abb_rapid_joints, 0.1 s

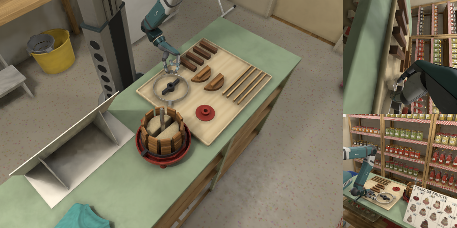R joints 24 86 131 -95 -57, 361 -154 35, 26 -67 -70, 95 32 4, 16, tips 15 25 124, 15 69 126, 6 43 74. Torso joints 802. Base. Camera 720 -993 992, -22 52 -83, 92 39 0
MoveAbsJ [23.7,85.9,131.2,-94.8,-57.4], vmax, fine, tool0;
g_MoveTo 16.3;
Set_thumb [15.5,24.8,124.4];
Set_index [15.0,69.0,125.6];
Set_middle [6.1,43.1,74.2];
Set_torso [802.2];
Set_base [0.0,0.0,0.0];

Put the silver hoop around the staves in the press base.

MoveAbsJ [23.7,88.1,129.1,-94.8,-57.4], vmax, fine, tool0;
g_MoveTo 6.6;
Set_thumb [15.5,32.8,122.3];
Set_index [16.0,61.0,123.5];
Set_middle [6.1,43.1,72.2];
Set_base [0.1,0.0,0.0];
